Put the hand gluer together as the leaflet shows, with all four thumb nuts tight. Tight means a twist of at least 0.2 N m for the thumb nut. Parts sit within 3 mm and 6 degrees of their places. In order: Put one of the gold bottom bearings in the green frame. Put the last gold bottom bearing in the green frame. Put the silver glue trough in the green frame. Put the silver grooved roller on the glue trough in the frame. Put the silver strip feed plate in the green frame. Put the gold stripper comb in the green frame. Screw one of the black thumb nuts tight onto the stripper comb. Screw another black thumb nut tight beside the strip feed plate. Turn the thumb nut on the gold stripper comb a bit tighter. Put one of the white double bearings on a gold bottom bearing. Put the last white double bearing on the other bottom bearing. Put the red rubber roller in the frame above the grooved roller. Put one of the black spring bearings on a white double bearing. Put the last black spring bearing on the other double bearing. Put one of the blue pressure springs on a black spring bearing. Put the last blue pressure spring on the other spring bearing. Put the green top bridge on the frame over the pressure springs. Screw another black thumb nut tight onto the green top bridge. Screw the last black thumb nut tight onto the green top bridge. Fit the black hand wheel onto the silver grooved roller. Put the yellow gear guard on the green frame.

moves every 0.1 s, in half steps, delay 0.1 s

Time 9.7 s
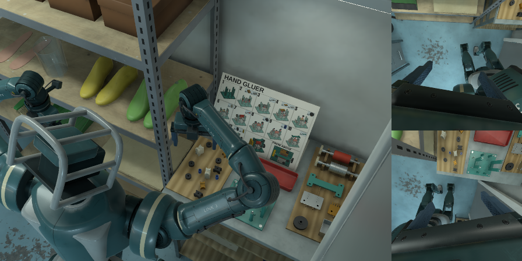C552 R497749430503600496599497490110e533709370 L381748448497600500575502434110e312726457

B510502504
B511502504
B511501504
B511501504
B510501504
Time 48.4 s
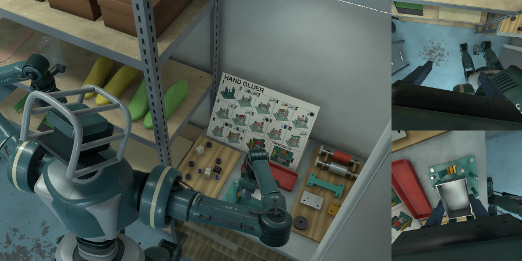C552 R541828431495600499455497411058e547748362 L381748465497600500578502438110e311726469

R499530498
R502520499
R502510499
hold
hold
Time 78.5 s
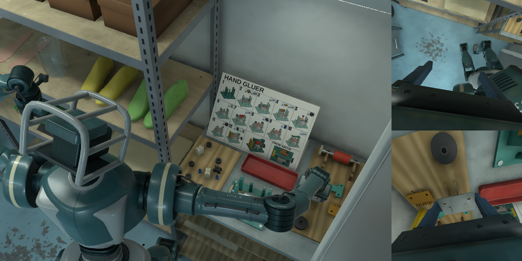C552 R597830435510596528409498540079e550744368 L372748453497600499587502450110e303726447

R456434487
R443444487501504502500e474464454
R431454486
R428460486501504502500
R427466484500504503500
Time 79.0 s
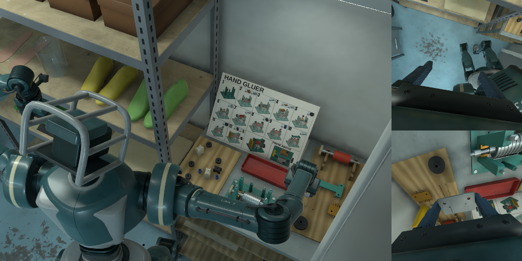C552 R581816431511595528410498543079e542733356 L372748453497600499587502450110e303726447

R423478487500504503500
R421490486
R418496486e473476473
R417498484
R417498484
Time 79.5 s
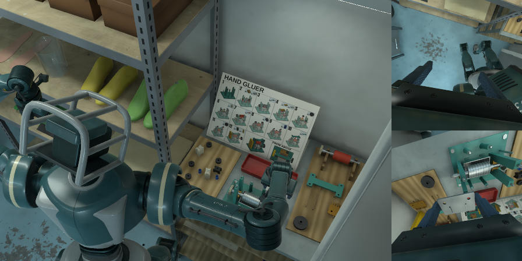C552 R559812427511595528410497544079e534724349 L372748453497600499587502450110e303726447

R418500483
R419504485
R425508486
R445518493
R469528498e511512505
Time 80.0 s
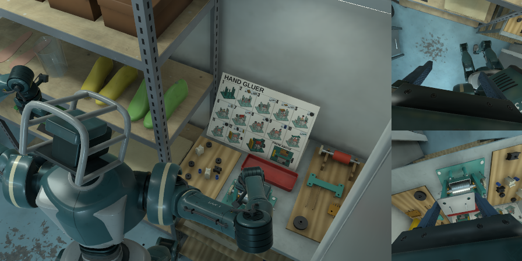C552 R539815423510596528410497544079e529719347 L372748453497600499587502450110e303726447

R486530501
R494528499
R499532498
R502540499
R501546502
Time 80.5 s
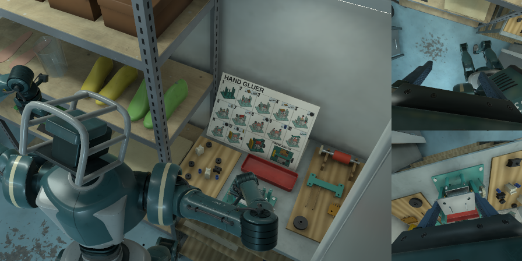C552 R538823423510596528410497544079e534724350 L372748453497600499587502450110e303726447

R501546502
R500534500
R499524498
hold
R500504500
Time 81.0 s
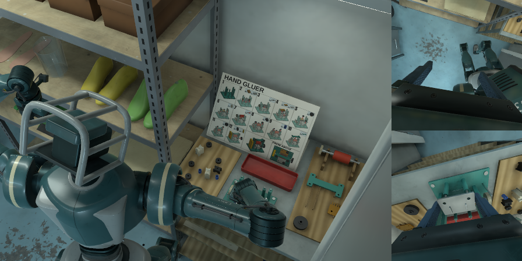C552 R538832423510596528410497544079e539729353 L372748453497600499587502450110e303726447

hold
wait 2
R500504500
R501508502500500497500
R501508502
R498504501499500498500
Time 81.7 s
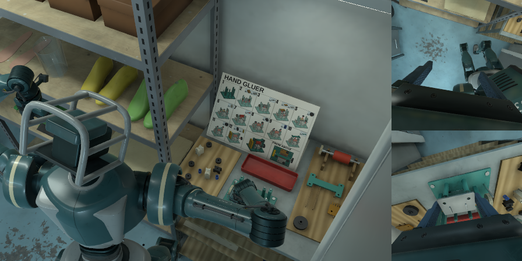C552 R538833424511595528410498544079e540730353 L372748453497600499587502450110e303726447

R500502500
R500502500
R500504500
R500506500
R500506500
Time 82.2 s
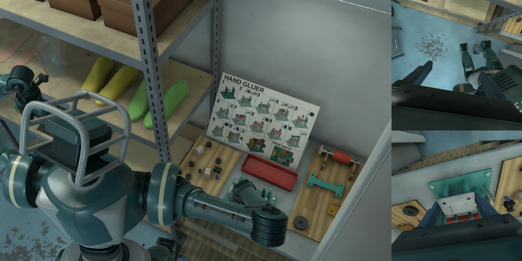C552 R538834424512596527410498544079e540731354 L372748453497600499587502450110e303726447

R500504500
R500504500
R500504500
R500504500
R500506500
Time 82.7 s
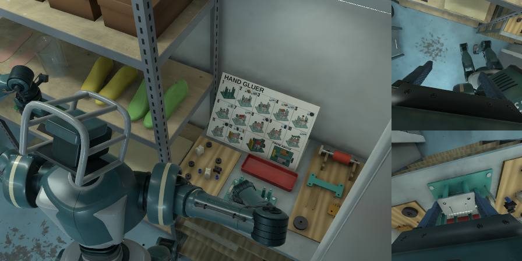C552 R538835424512596527410498544079e541732355 L372748453497600499587502450110e303726447

R500506500
R500506500
R500504500
R502504499
R502506499
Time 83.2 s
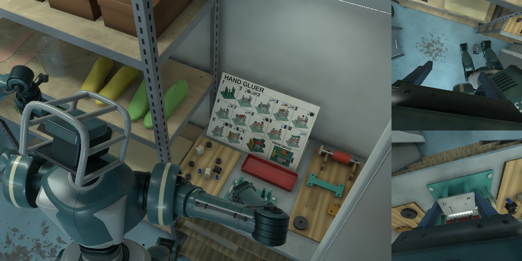C552 R538837424512596527410498544079e542733355 L372748453497600499587502450110e303726447

R500506500
R500500500
hold
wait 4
R500500500500500500514
R500500500500500500508
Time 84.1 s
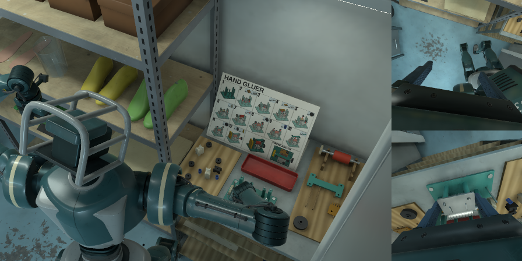C552 R538837424512596527410498544080e542733355 L372748453497600499587502450110e303726447

hold
hold
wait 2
R500484500
R500462500
R500442500
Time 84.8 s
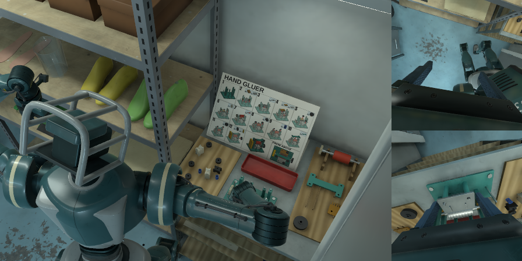C552 R538835424512596527410498544087e540730354 L372748453497600499587502450110e303726447

R500428500
R504422502
R511428505
R535446511
R562466514
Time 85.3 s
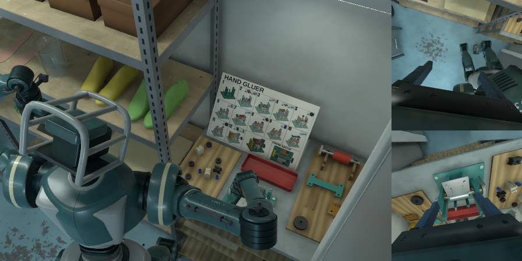C552 R540816424512596527410498544087e531720348 L372748453497600499587502450110e303726447

R576486509504498499500
R580498504506498498500
R581502503505498496500e513524498
R583504501505498496500
R583502501505498496500
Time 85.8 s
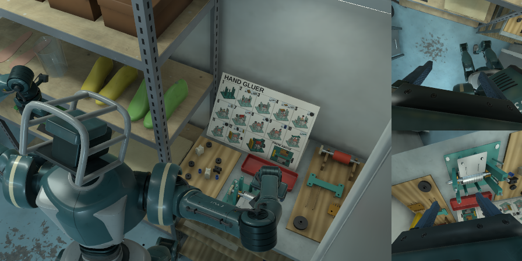C552 R561813426512594531410498543087e534724348 L372748453497600499587502450110e303726447

R583500501505498496500
R579506499505498496500
R576514499505498496500
R573524501505498496500
R574532503
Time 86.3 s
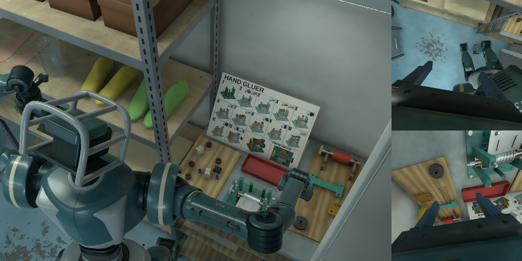C552 R584816426514592536409498541087e539732351 L372748453497600499587502450110e303726447

R574536503503500498500
R574536503503500498500
R573536501503500498500
R574536500503500498500
R574534500503500498500
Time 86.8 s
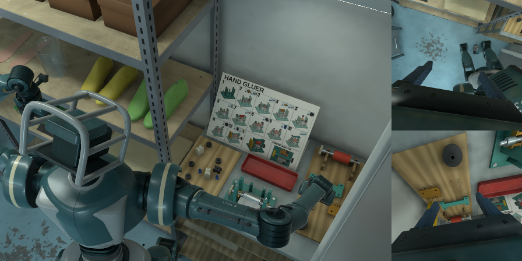C552 R602825427514591538408498540087e547744361 L372748453497600499587502450110e303726447

R575534497503500498500
R574540496
R568544495502502496500
R551540495
R535530494
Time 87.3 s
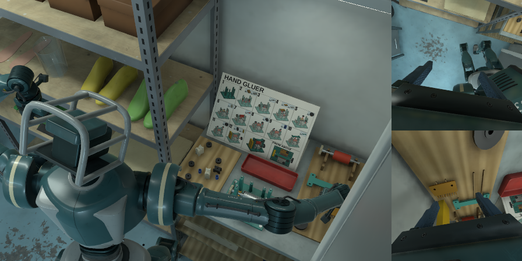C552 R622836426516590541408498540087e553755377 L372748453497600499587502450110e303726447

R519516496
hold
hold
hold
hold
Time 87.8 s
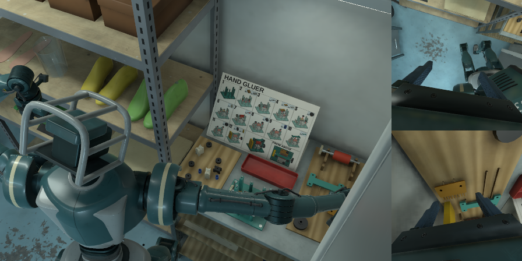C552 R625838426517590541409499540087e553757381 L372748453497600499587502450110e303726447

R502504499
R503510498
R503512498500498500500
R503512498
R503510498
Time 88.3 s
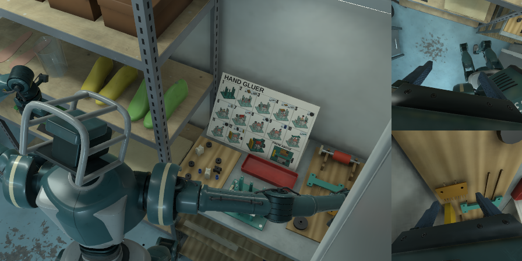C552 R626841425516590541408499540087e553759383 L372748453497600499587502450110e303726447

R504510499
R504510499
R504510499
R503510498
R505510496
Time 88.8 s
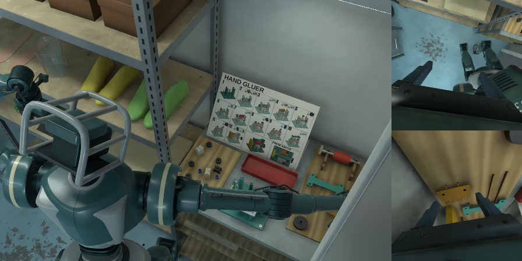C552 R627843425516590541408499540087e554761387 L372748453497600499587502450110e303726447

R503510498
R503510500
R501512502
R498512501
R500512500
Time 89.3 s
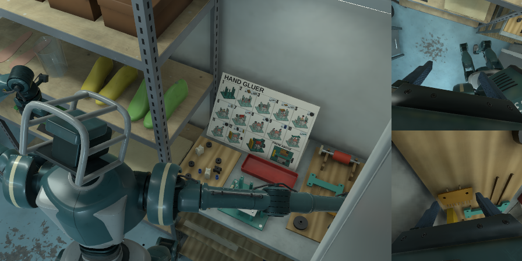C552 R627847425516590541408499540087e553764389 L372748453497600499587502450110e303726447

R502512499
R500512500
R501512502
R501512502
R500510500
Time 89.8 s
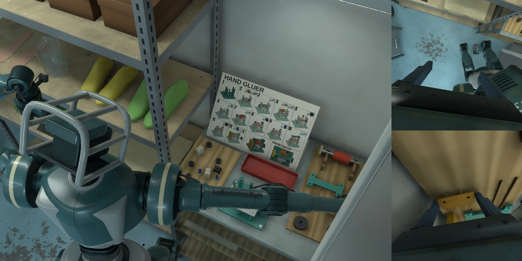C552 R627850425516590541408499540087e553768392 L372748453497600499587502450110e303726447

R500500500
hold
hold
hold
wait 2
R500500500500500500494
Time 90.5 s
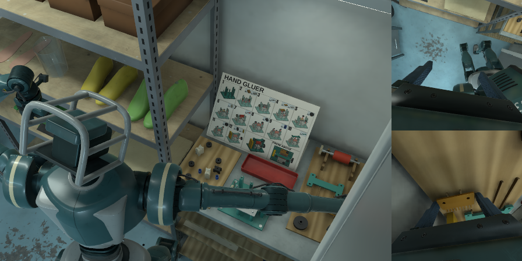C552 R627850425516590541408499540087e553768392 L372748453497600499587502450110e303726447

hold
R502500499500500500494
R500502500500500500494
hold
R500502500
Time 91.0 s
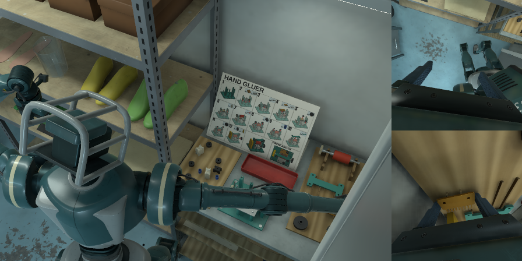C552 R627850425516590541408498540080e553768392 L372748453497600499587502450110e303726447

R500502500500500500494
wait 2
R498484501
R494466502
R482450503
R470440510501500502500
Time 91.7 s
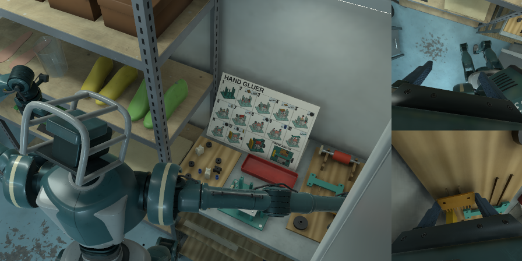C552 R625844425516590540408499540080e554760385 L372748453497600499587502450110e303726447

R461436514
R452436515
R449442518500494500500
R451452518500486500500
R454466519500478500500
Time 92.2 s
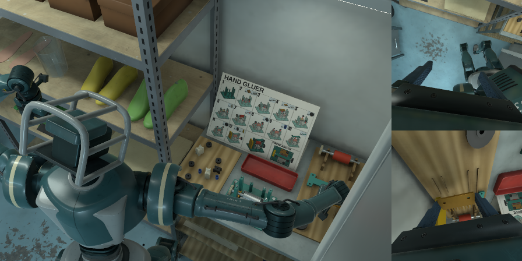C552 R613828429515590541407499536080e550749367 L372748453497600499587502450110e303726447

R455476520500470500500
R458480521500464500500
R460480520501462502500
R460478517501462502500
R459478515500464500500
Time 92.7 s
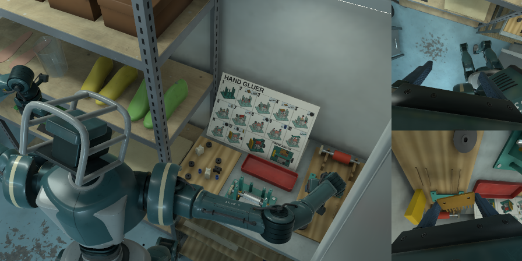C552 R601821434500590544400499504080e549748363 L372748453497600499587502450110e303726447

R459480515500464500500
R460480517500464500500
R460480517500464500500
R459480515500464500500
R461484514498462501500
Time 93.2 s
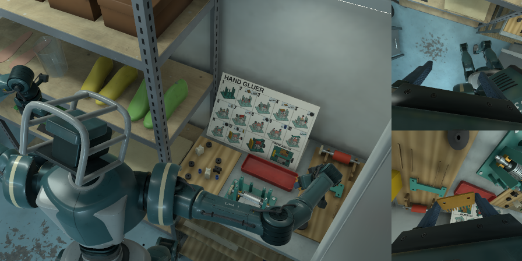C552 R590816437486590542405499470080e548747362 L372748453497600499587502450110e303726447

R468490514500462503500
R472494513501464502500
R474496512500464500500
R474496512500464500500
R475496511500464500500
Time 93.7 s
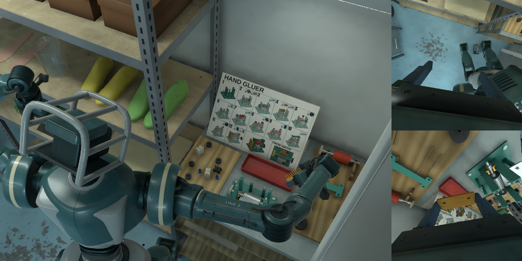C552 R582814439472590534421498439080e550749366 L372748453497600499587502450110e303726447

R477496512500464500500
R475494513500464500500
R475496513500464500500
R475496511500464500500
R475496511500464500500
